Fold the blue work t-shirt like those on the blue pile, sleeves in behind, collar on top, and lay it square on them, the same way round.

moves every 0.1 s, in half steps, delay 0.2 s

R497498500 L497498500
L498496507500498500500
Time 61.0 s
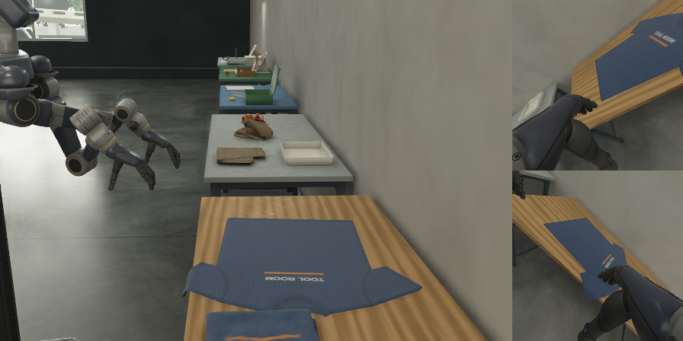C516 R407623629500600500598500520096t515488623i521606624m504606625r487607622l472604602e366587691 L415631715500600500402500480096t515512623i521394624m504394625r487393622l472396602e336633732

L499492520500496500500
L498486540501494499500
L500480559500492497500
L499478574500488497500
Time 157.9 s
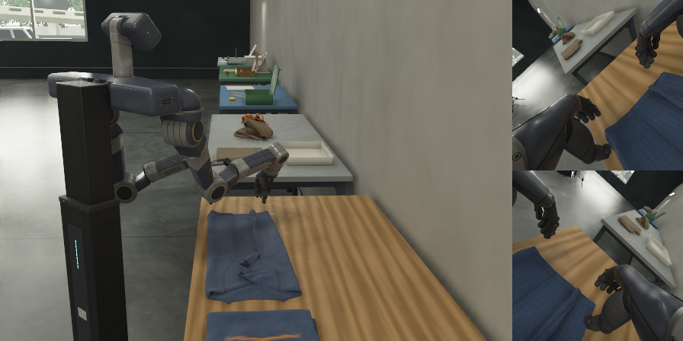C516 R507673747495600498473500596056t515511625i521582625m504582625r487583622l472585609e463638678 L460673744505600499486500401055t515488624i521418625m504418626r488417621l472416609e381653714

hold
hold
hold
R500516497499500501500 L502516496499498499500
R500532494 L506532495
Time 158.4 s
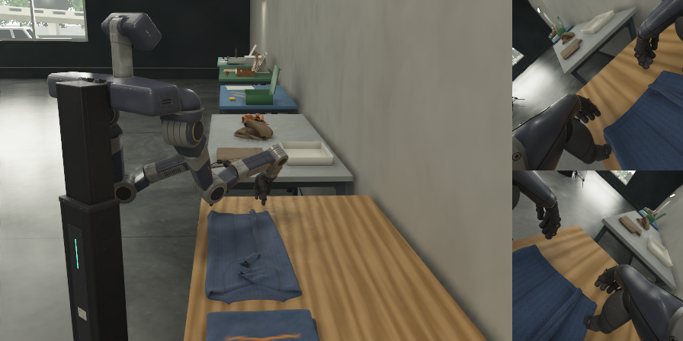C516 R507674748495600499472500596056t515511625i521582625m504582625r487583622l472585609e462639677 L460674744505600499486500401055t515488624i521418625m504418626r488417621l472416609e380653714

R499538493497500500500 L506540495497500500500
R500538492 L505540493i500499500
R500538492499500499500 L505538493
R499536493 L505534493499500499500
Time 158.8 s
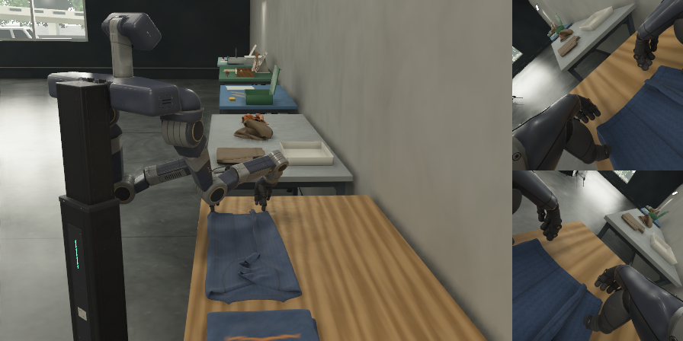C516 R507681747495600497472502596056t515511625i521582625m504582625r487583622l472585609e462639676 L461681743505600498486499401055t515488624i521418625m504418626r488417621l472416609e379653713

R499520496 L503522495
R499506499
hold
hold
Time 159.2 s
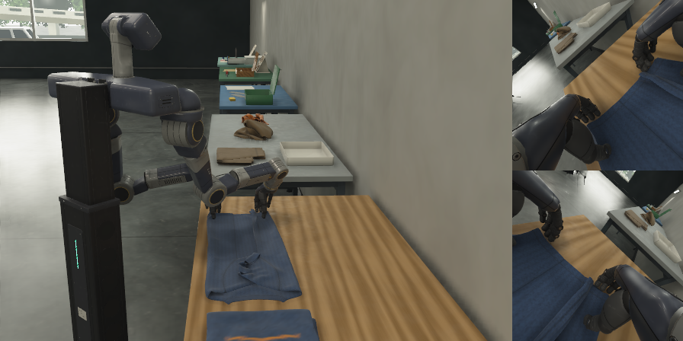C516 R508687746495600496472502596056t515511625i521582625m504582625r487583622l472585609e462641675 L462687742506600497486498401055t515488624i521418625m504418626r488417621l472416609e378653712

hold
hold
hold
L497498500
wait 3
R499506499 L499506499
R499512499e498496507 L499512499
R499512499 L499512499
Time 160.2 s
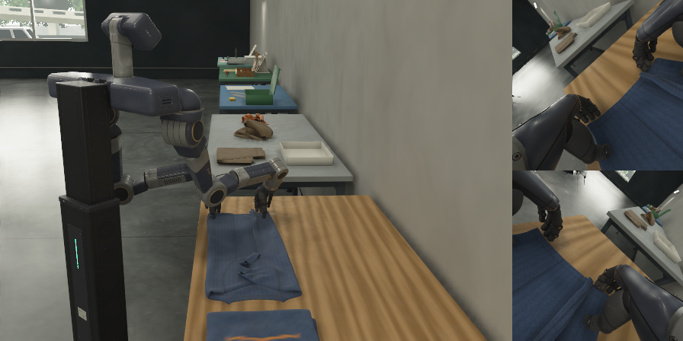C516 R508687746495600497472502596056t515511625i521582625m504582625r487583622l472585609e462641675 L462687742506600497486498401055t515488624i521418625m504418626r488417621l472416609e378653712

R497510500 L499510499
L499508499
R499508496499500501500 Lt501501500
hold
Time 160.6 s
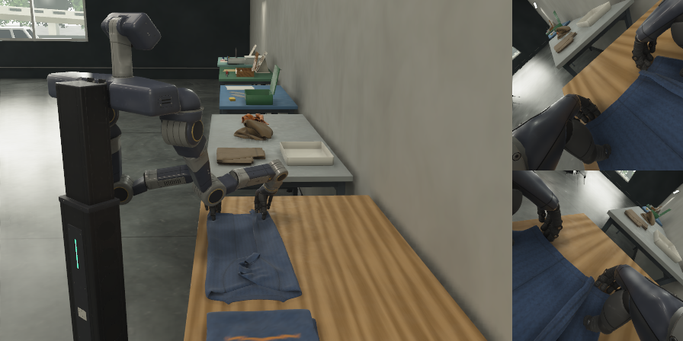C516 R507689746496600497472502596057t515510625i521582625m504582625r487583622l472585609e462640675 L462689742506600497486498401055t514488624i521418625m504418626r488417621l472416609e378653712

Rt500502499m500501500
Ri500501500 Lm501499499
Rt500504500i500498500m500499500r500494500l500494500 Lt501497500i500502500m500501500r500506500l500506500
R500506494t501511500i500494500m500496500r500493500l500493500 L497506494t501490500i500505500m500503500
Rt501521498i500489499m500494499 Lt502481498i500509499m500506499
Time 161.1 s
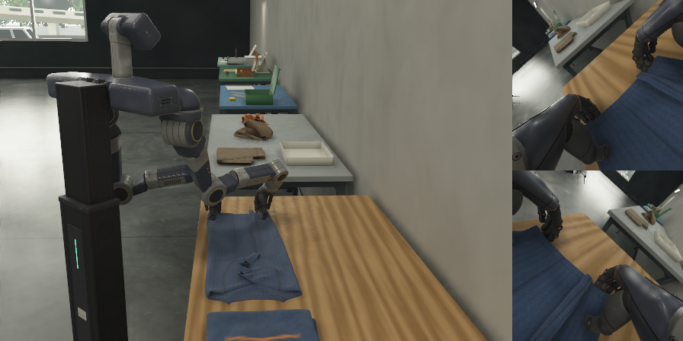C516 R508689746495600496472502596056t515511624i521582625m504582625r487583622l472584609e462640676 L462689742506600497486498401056t514489624i521418625m504418625r488418621l472416609e378653712

R499506493t502530494i499484498m500491499r500497500l500497500 L497508494t503471494i500514498m500509498r500503500l500502500
R497508494t502528493i499485497m500491498r500495500l500496500 Lt503472493i500514497m500509498r500505500l500504500
R499506496t501514496i500491498m500492499r500492500l500493500 L497506497t501485497i500509499m500508500r500507500l500507500
R500504494t500503500i500497500m500495500r500494500 L496502496t500499501m500506501r500508500l501508500
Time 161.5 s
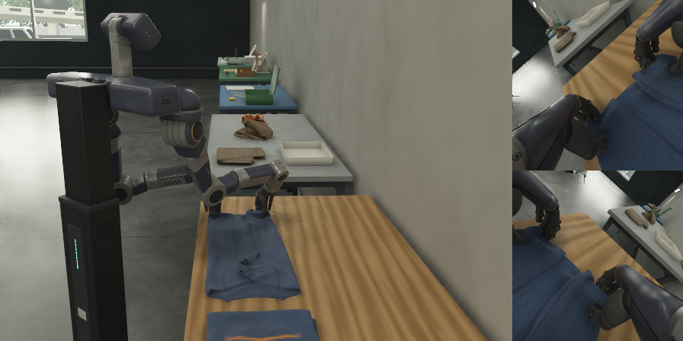C516 R508689745495600496472503596023t516533621i521568624m504574624r487576622l472577609e462640675 L462689741506600497486497401025t516468621i521430624m504426624r488424621l472422609e378653712

R499502493t499493503i500502501m500500501r500499500l500499500 L496502493t499505503i500501501r500507500l501507500
R499502490t499486504i500505502m500502502r500502500l500502500 Lt499506502r500504500
Rt499484504i500506502m500503502r500503500l500503500 L496504493t499510503i500497501m500499501r500499500l500499500
R500504492t499487503i501502501m500500501r500499500l500499500 L498504491499500501500t499512503i500497501m500498501r500497500l500497500
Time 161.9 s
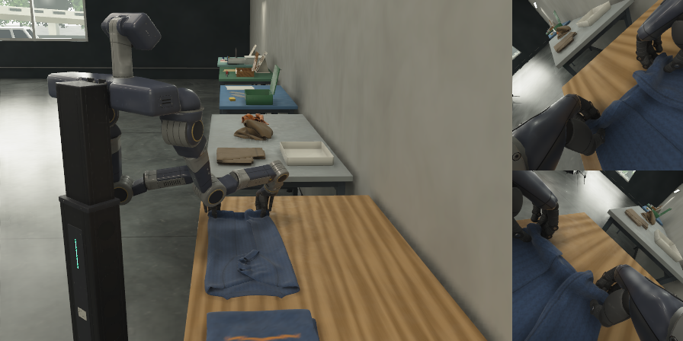C516 R508690745495600496472502596016t516536621i520566624m504569624r487570622l472572609e462641675 L462689741506600497486498401013t517462621i521435624m504433624r488433621l473431609e378654711

Rt499490503m500499501r500499500l500499500 L498504491t499512503i500497501r500497500l500497500
R500506492t499498501i500497499m500499500r500493500l500493500 Lt499508502i500500501m500501500r500500501l500500499
R500506492t500508499i499493499m500498499 L496506493t499502501i500501500m500501500r500505500l500505500
R500508492t501517495i499489497m500495498r500495500 L498506491t500494499i500505499m500503499
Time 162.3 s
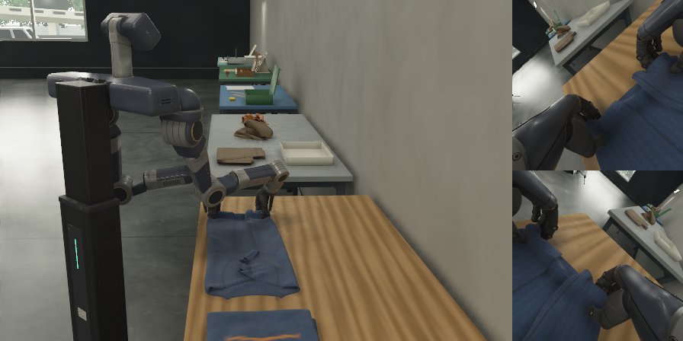C516 R508689744495600496472502596028t516527624i521570626m504570626r487570622l472572609e462641674 L462689740506600497487498401023t516469623i521431625m504431625r488431621l473429609e378653711

R500506492t502525491i500485496m500492498l500498500 L498506491t501486496i500509497m500505498r500504500l500504500
R499506493t502522491i500488496m500493498r500498500l500498500 L497506494t502479493i500513496m500507498r500502500l500502500
R499504496t502517493i500489497m500495499r500497500l500497500 L497504497t502480492i500511496m500506498r500502500l500502500
R499504496t502517493i499488496m500495499r500496500l500497500 L499502496i499509498m500505499r500503500l500502500
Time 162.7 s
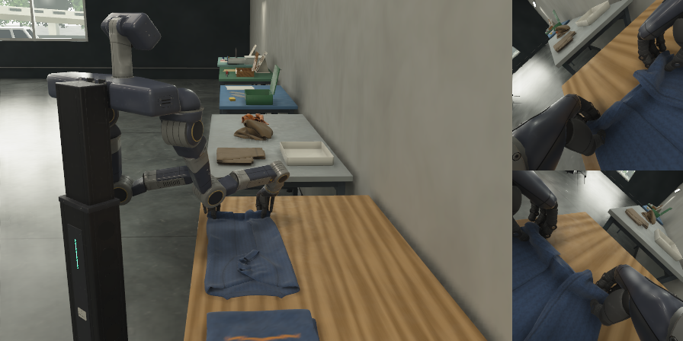C516 R509690742495600496472503596009t516540621i521562624m504564624r487564622l472566609e462641674 L462689739506600496486497401009t516461621i521438624m504435624r488436622l473434609e378654711

R499504493i499487496 L497502494t501485493i499510497m501505498l500503500
Rt502518493i499486496m500494499r500497499l501498500 L497502494i499511497m501506499r500503500
R499504493t502518492m500494498r500497499l501498500 L497504494t502484493i500512496l500502500
R500504492t502519492i500485495l500498500 L496504493m500506499r500502500
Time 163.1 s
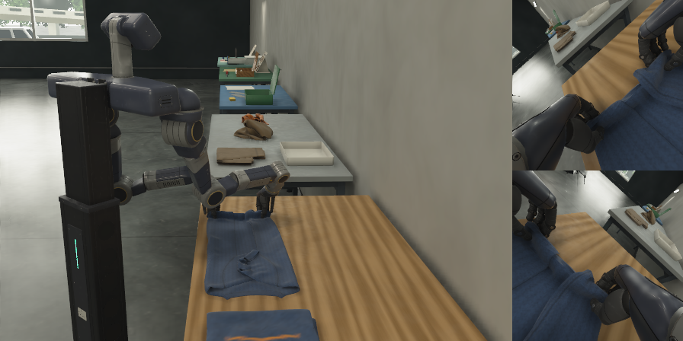C516 R509690742495600496472502596007t516541621i521562624m504563624r487562622l472563609e462641673 L462689738506600497487497401003t516457620i521439624m504438623r488439622l472437609e377654711

R500504492i500484495m500493498r500497500l500498500 L496504493t502483493i499513496r500502500l500502500
R500504492r500497500 L498504491m500506498
Rt502520491r500497500l500498500 Lt501483492m500506498r500502500l500502500
R499506493i499483494m501493497r500497499 L497504494t501483492i500515495m500507498
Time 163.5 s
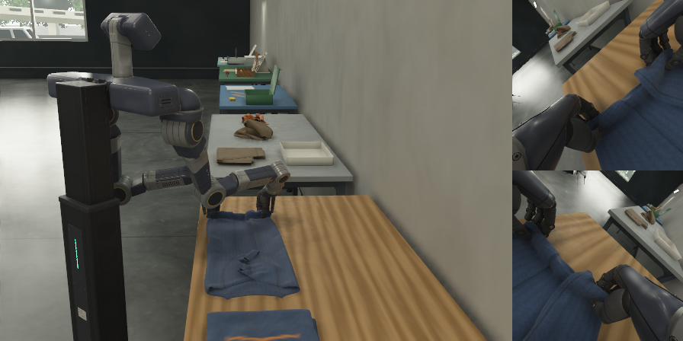C516 R509689741495600496472502596006t517540622i522562625m504562625r487560622l472560609e462642673 L462689738506600497487498401002t517456621i521439624m504439624r488441622l472439609e377654711

L497504494l500501500
Lt502482492r500501500l500501500
Rt502521490
Lt501481491m500507498r500502500l500501500
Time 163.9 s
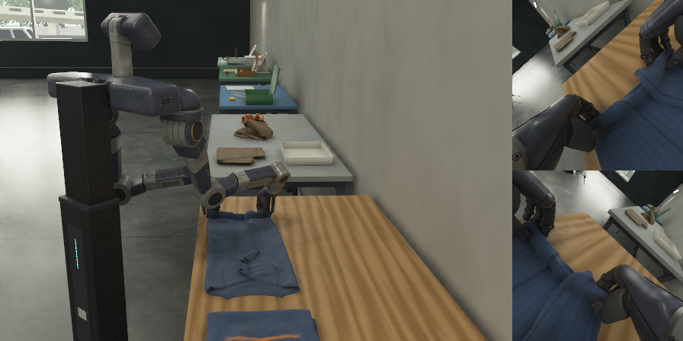C516 R509689741495600496472502596006t517540622i522561625m504561625r487559622l472559609e462642673 L461689737506600497487498401002t517456621i522439625m504440624r488443622l472441609e377654711

Li498516495
hold
Lm501507497l500501500
Rr501497500l500499500 Lt502480490i500517494m501507497r500501499
R497504494
R499500493 L497500494
R499496493 L499496493501500501500m500508497r500501500
R499488490501500499500 L499488490l500501500
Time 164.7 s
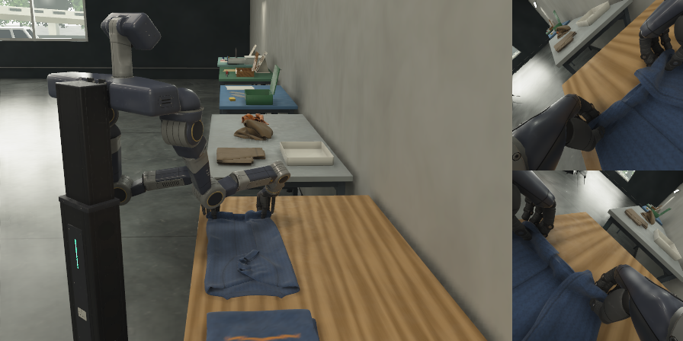C516 R509689741495600496472502596006t517540622i522561625m504561624r487558623l472558609e462642673 L461689737506600497487498401001t517456622i522439625m504441625r487444621l472443609e377654711

R501478489t501522490 L499478490
R499472487503500500500 L498472489503500500500t501479490m501507497r500501500
R499470487504500502500i498483494 L499470487
R499470484504500502500m500493497 L499470484503500500500
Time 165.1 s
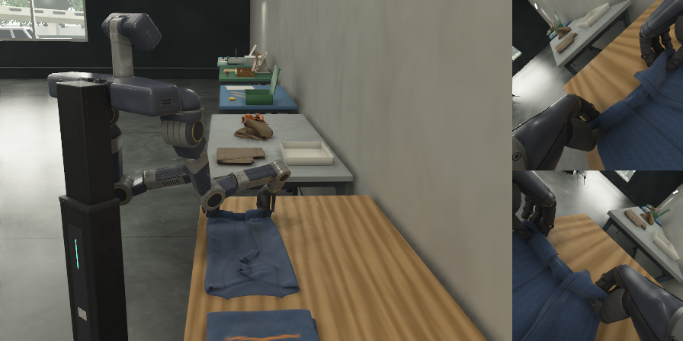C516 R509686739495600497472502596006t517540622i522561625m504561624r488558622l472558609e461643672 L462686735505600498486499401001t517457622i522439625m503442625r487445622l472444609e378654711

R501470483504500499500 L498470483506500500500
R501470480504500499500 L500470482506500500500m500508497
R501470480504500502500 L501472480506500500500r500501500
R501472480504500502500 L501472480t501479490i498517494
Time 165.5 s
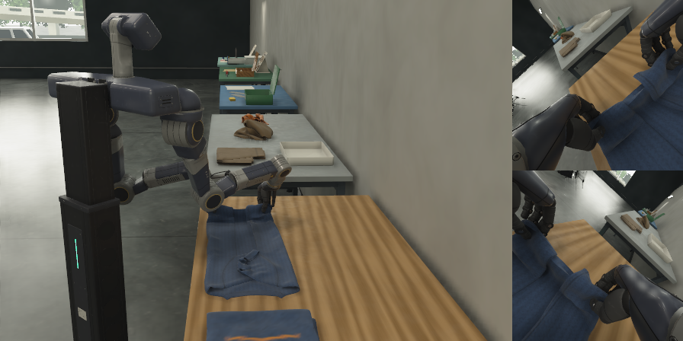C516 R510680736495600500472498596006t517540622i521561626m504561624r488557622l472558609e460644671 L462680732505600501487502401001t517456622i522439626m504441625r487446622l472444609e380653711

R501474480504500502500 L500472482504500502500l501501500
R501474483503500500500 L500474482i499518494
R499476484503500500500 L498478483503500500500i499518493r500501500
R499482487503500500500 L499484487503500500500t501478489
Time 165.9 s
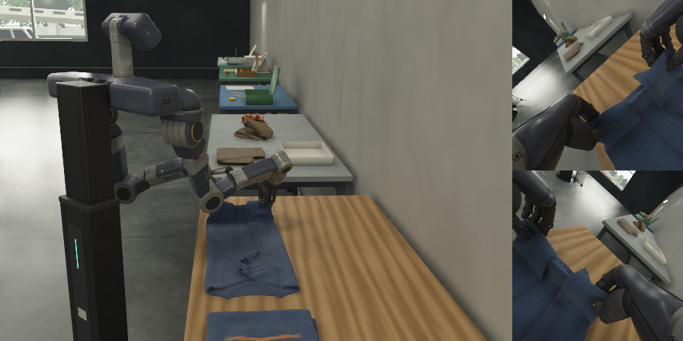C516 R510674732494600504472495596006t517540622i521561626m504561624r488557622l472558609e460644669 L462674728505600505486505401001t517456622i521439626m503442625r487446622l472444609e383652712

R500488492 L499488490m501508496
R500492494 L499492496i499518493
hold
Rt502522490
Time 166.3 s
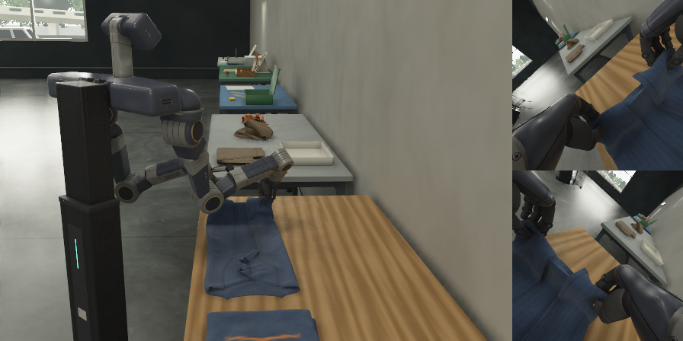C516 R510671730494600505472493596006t517540622i521562626m504561624r488557622l472558609e460645669 L462670726505600506487507401001t517456622i520439626m504442625r487447622l473445609e386652712

hold
Rl500499500
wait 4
R497494494 L497494494501500499500
R499486487501500499500 L498486486
R501478477503500500500 L500478476
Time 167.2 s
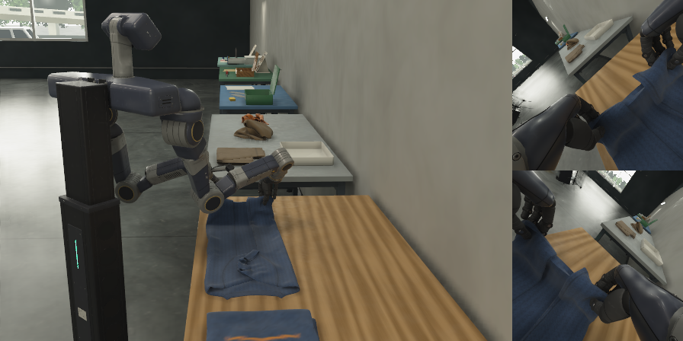C516 R510670729494600505472494596006t517540622i521562626m504561624r488557622l472557609e460644669 L462670726505600506487506401001t517456622i520439626m504442625r487447622l473445609e386652712

R500472470 L500472470501500501500
R500468467 L502468469
R502466466 L503466468501500499500e523496471
R502464463503500500500 L503462465501500499500e515500433
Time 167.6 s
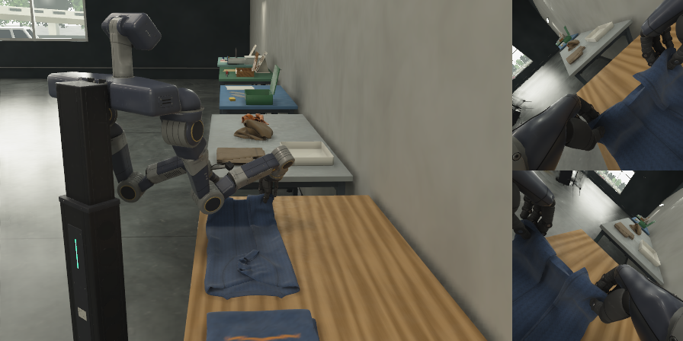C516 R511666725494600506472492596006t517540622i521562626m504561624r488557622l472557609e461645668 L462666722505600507486507401001t517456622i520439626m504442625r487447622l473445609e389651712

R501462462 L499462460503500500500e510500416
R501462462 L499464460e511494420
R501462465 L499466463503500500500e511490428
R502466469501500501500 L500468467e511488437
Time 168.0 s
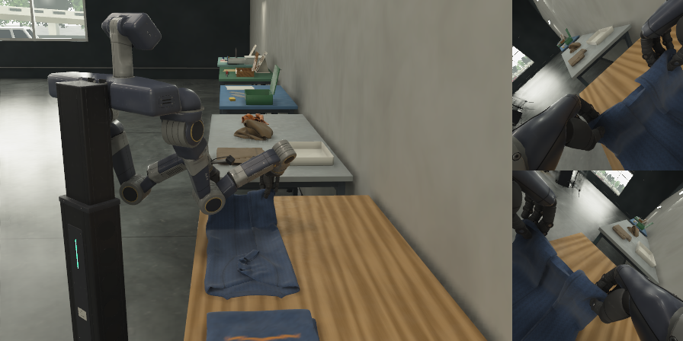C516 R511659718495600508472491596006t517540622i521562626m504561624r488557622l472557609e462645667 L463658714505600508486509401001t517456622i520439626m504442625r487447622l473445609e393650701

R502470472503500500500e519500491 L500470470e510486445
R500474476t502522490e524506473 L500476476501500501500e508486461
R500482482e524508467 L498482483e506490473
R498492491r500497499e517504480 L498490491e504496486
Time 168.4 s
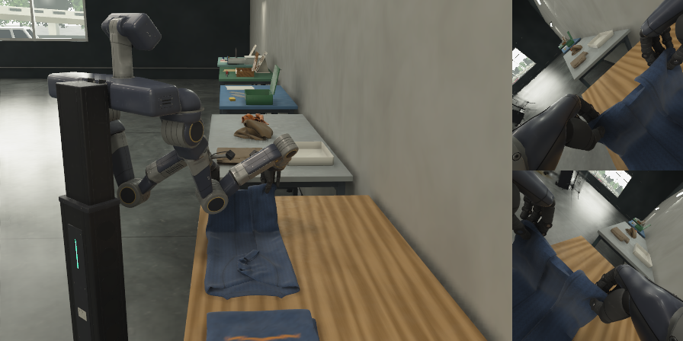C516 R512651711494599509472490595006t517540622i521562626m504561624r488557622l472557609e465645667 L464651707505599509486510401001t517456622i520439626m504442625r487447622l473445609e395648687

hold
Ri499482494
R497498500
Ri499481493m500492497
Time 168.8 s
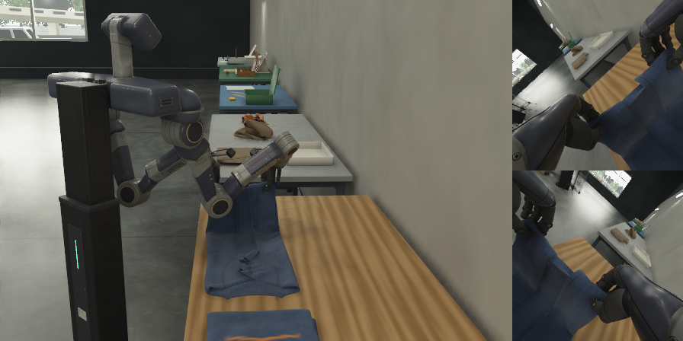C516 R512649708494599509472490595006t517541622i521562626m504561624r487557622l472557609e468646662 L464649704504599510486510401001t517456622i520439626m504442625r487447622l473445609e396647683

Rt502523490
hold
R496498498l500499500
Rt502524489i499481493m501492497r500497499
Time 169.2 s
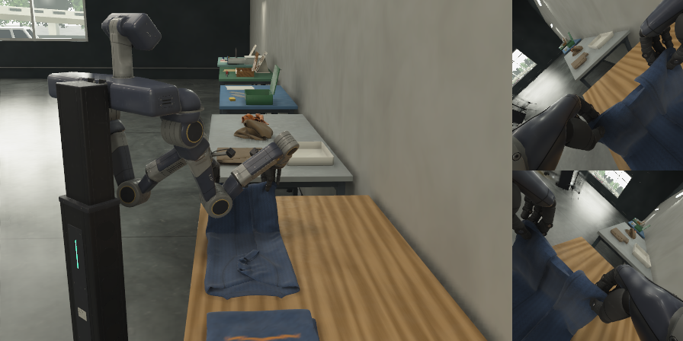C516 R512649708494599509472490595006t517540622i521562626m504560625r487557622l472557609e468646662 L464649704504599510486510401001t517456622i520439626m504442625r487447622l473445609e396647683

R497498500
Ri499480493
hold
Rm500491497
Ri500480492r500497499l500499500 B497497500
Rt502525488 B491490500
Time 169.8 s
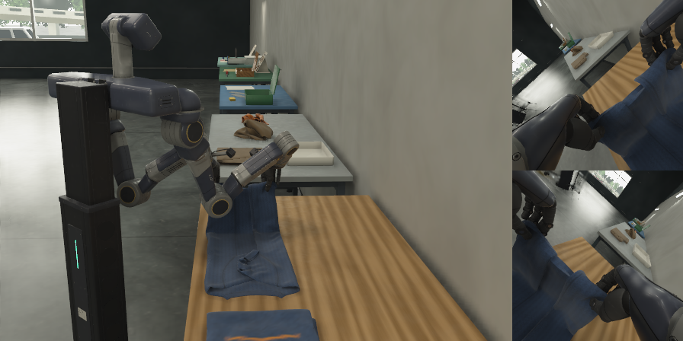C516 R512649708494599509472490595005t516540623i520562626m504560625r487556622l472556609e468646662 L464649704504599510486510401001t517456622i520439626m504442625r487447622l473445609e396647683

B483482500
Ri499480492 B475474500
B468466500
B463461500
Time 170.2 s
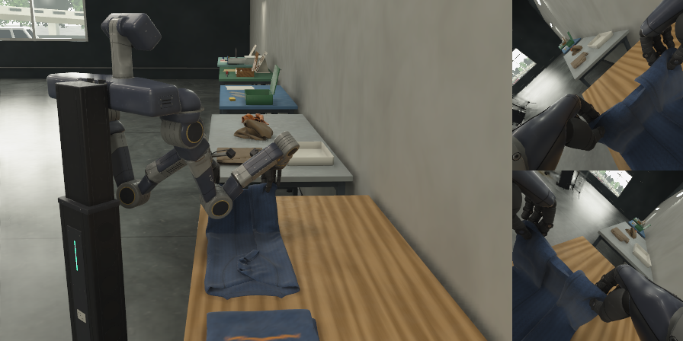C516 R512649704494599509472490596005t517540623i521561626m504560626r487555622l472555609e468646657 L464649700504599509486510401001t517456622i520439626m504442625r487447622l473445609e396647678

B459457499
B456454499
B454452500
B455452500
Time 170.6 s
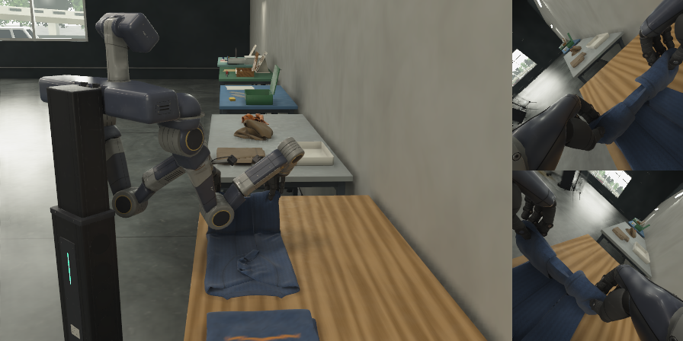C516 R515649680494599509472490595005t516540623i520561626m504559625r487555622l472555609e471646634 L467649676504599510486510402001t517456622i520439626m504442625r487447622l473445609e398647655

B456454499
B459457499
B463462500
L496500504 B469467500
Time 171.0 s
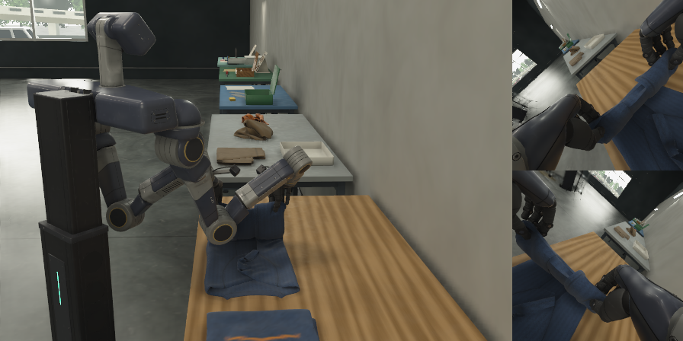C516 R518649651494599509472489596005t516540623i520561626m504559625r487555622l472555609e474646606 L470649647504599510486510402001t517456622i520439626m504442625r487447622l473445609e401647627

B476474500
B483482500
B490490500
hold
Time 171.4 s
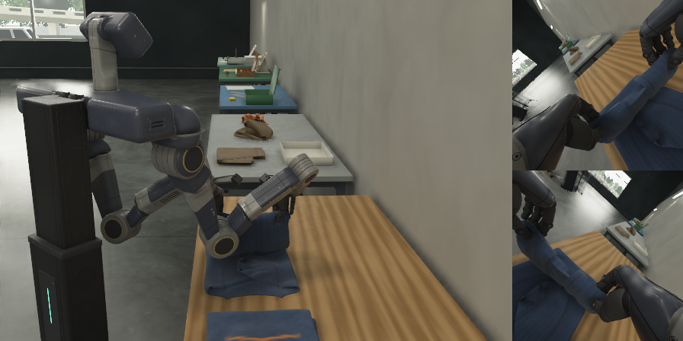C516 R520649631494599509472489596005t516540623i520561626m504559625r487555622l472555609e475646586 L472649627504599510486510402001t517456622i520439626m504442625r487447622l473445609e403647607

hold
hold
hold
hold
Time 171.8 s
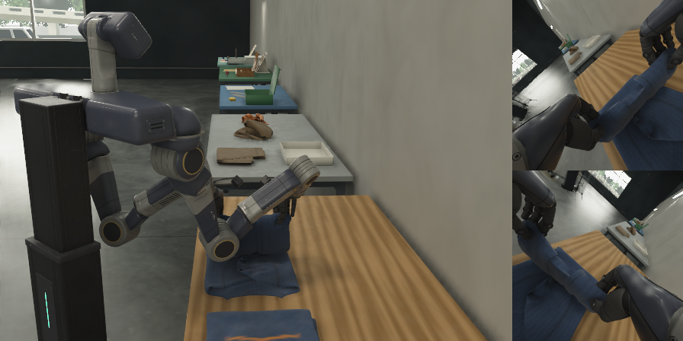C516 R520649628494599509472490596005t516540623i520561626m504559625r487555622l472555609e476646582 L472649624504599510486510402001t517456622i520439626m504442625r487447622l473445609e403647603

hold
hold
hold
hold
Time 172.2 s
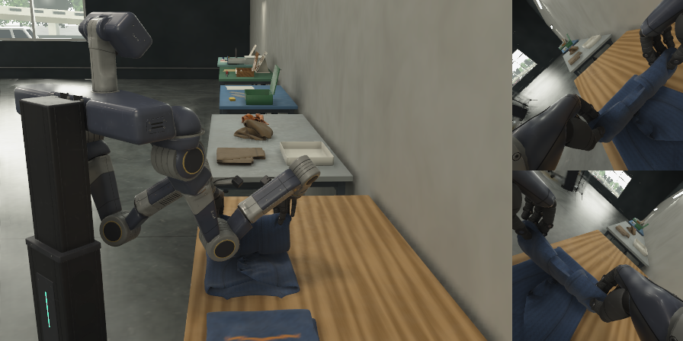C516 R520649627494599509472490596005t516540623i520561626m504559625r487555622l472555609e476646582 L472649624504599510486510402001t517456622i520439626m504442625r487447622l473445609e403647603

hold
hold
hold
hold
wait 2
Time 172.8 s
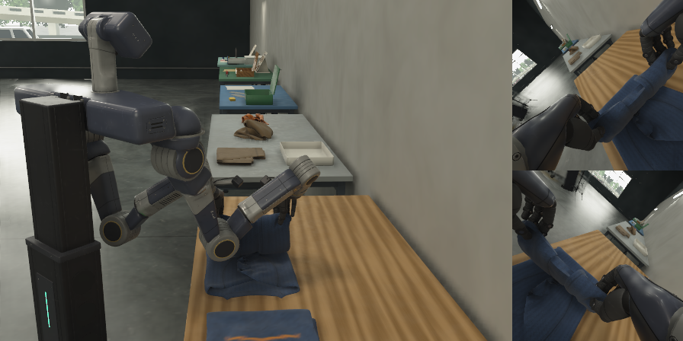C516 R520649628494599509472490596005t516540623i520561626m504559625r487555622l472555609e476646582 L472649624504599510486510402001t517456622i520439626m504442625r487447622l473445609e403647603

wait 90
R497498503 L497498503 B499499500
R497498505 L497498505 B498498500
R497498508 L497500508 B497497500
R497498511 L497500511 B496496500
R496498514 L496498514 B495495500
R495498515 L495498515 B494494500
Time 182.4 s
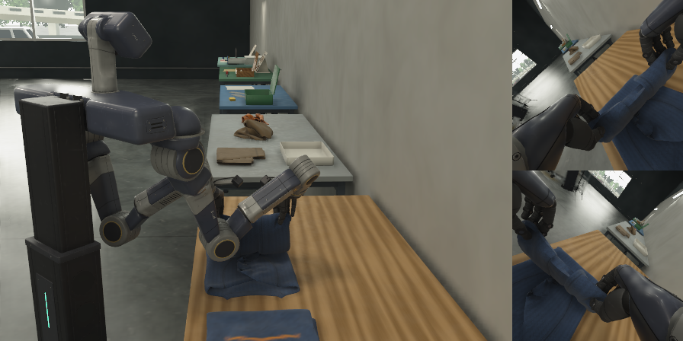C516 R520649628494599509472490596005t516540623i520561626m504559625r487555622l472555609e476646581 L472649624504599510486510402001t517456622i520439626m504442625r487447622l473445609e403647602

R496498520 L495500518 B493493500
R496498522 L496500522 B492492500
R496498522 L496498525 B491491500
R496498525 L494498527 B491490500
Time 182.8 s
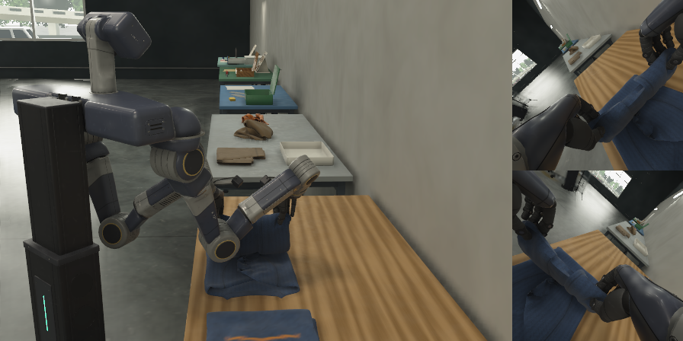C516 R520649628494599509472490596005t516540623i520561626m504559625r487555622l472555609e476645579 L472649624504599510486510402001t517456622i520439626m504442625r487447622l473445609e403647600

R496498528 L494498527 B490489500
R497500530 L496500528 B489489500
R497500530 L495500531 B489489500
R494496529 L494498532 B489489500
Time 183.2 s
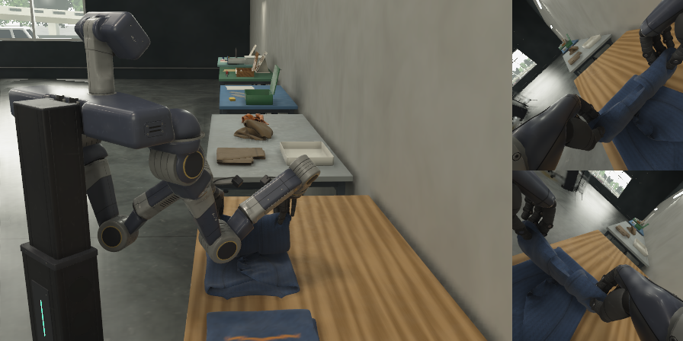C516 R520649628494599509472490596005t516540623i520561626m504559625r487555622l472555609e477644575 L472649624504599509486510401001t517456622i520439626m504442625r487447622l473445609e404648596

R494498532 L494498532 B489488500
R495498534 L495498531 B488488500
R495498531 L495498531 B488488500
R495498531 L495498531 B488489500
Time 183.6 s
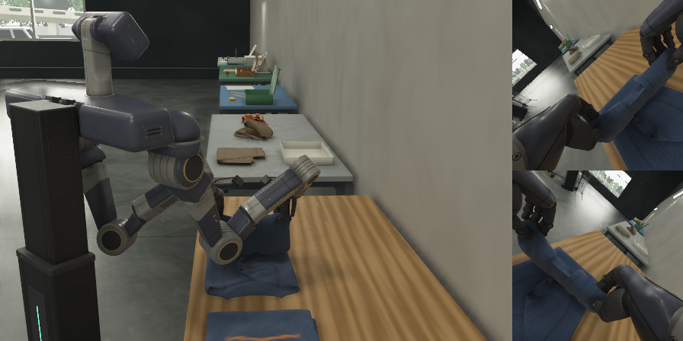C516 R520649628494599509472490596005t516540623i520561626m504559625r487555622l472555609e478643571 L472649624504599509486510402001t517456622i520439626m504442625r487447622l473445609e404648591

R495498531 L494500532 B489489500
R495498531 L494500532 B489489500
R494498529 L494500529 B490489500
R496498528 L494498527 B490490499
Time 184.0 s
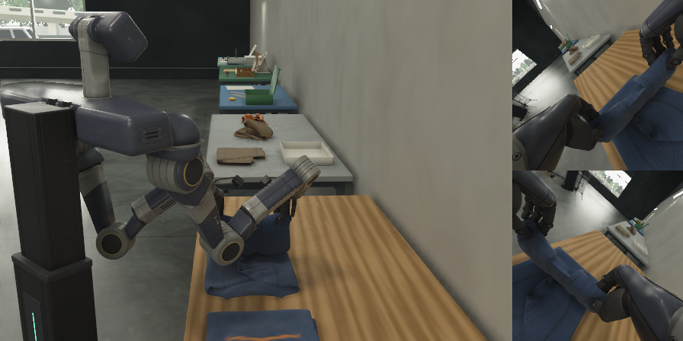C516 R520649628494599509472490596005t516540623i520561626m504559625r487555622l472555609e479641566 L472649624504599509486510402001t517456622i520439626m504442625r487447622l473445609e405649586

R496498525 L496498525 B491490499
R496498522 L494498524 B491491500
R496498520 L496498522 B492492501
R496498520 L496500520 B493493500
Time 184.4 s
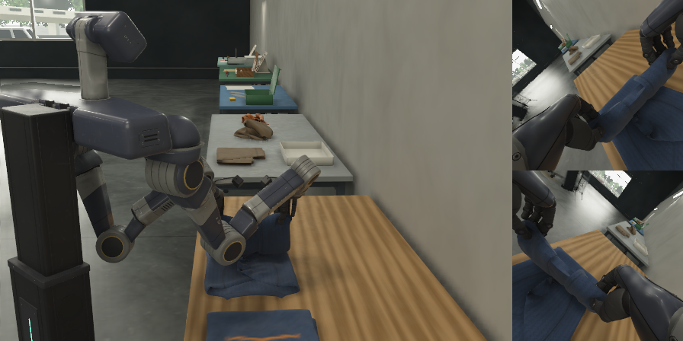C516 R520649628494599509472490596005t516540623i520561626m504559625r487555622l472555609e480639562 L472649624504599509486510402001t517456622i520439626m504442625r487447622l473445609e406649581

R496498520 L496500517 B494494500
R496500514 L496500514 B495495500
R497498511 L497498511 B496495500
R498498507 L497498508 B497496500
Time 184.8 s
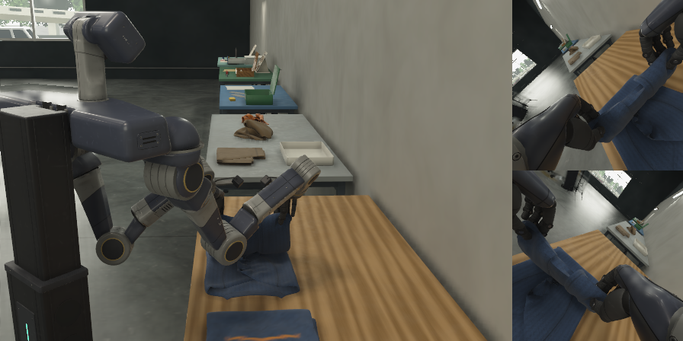C516 R520649628494599509472490596005t516540623i520561626m504559625r487555622l472555609e480638560 L472649624504599510486510402001t517456622i520439626m504442625r487447622l473445609e406649578

R498498504 B498498500
hold
L496500501
hold
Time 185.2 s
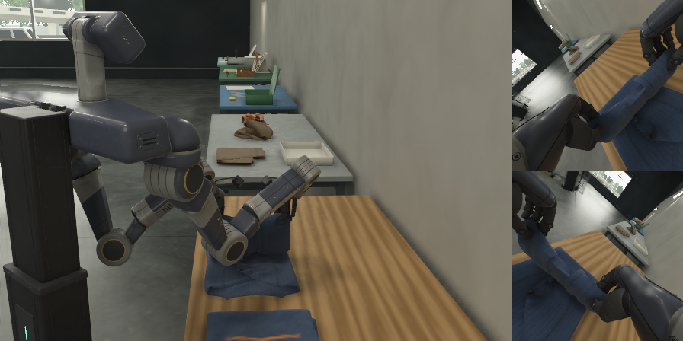C516 R521649627494599509472490596005t516540623i520561626m504559625r487555622l472555609e481637558 L473649624504599510486510402001t517456622i520439626m504442625r487447622l473445609e407649576

hold
hold
hold
hold
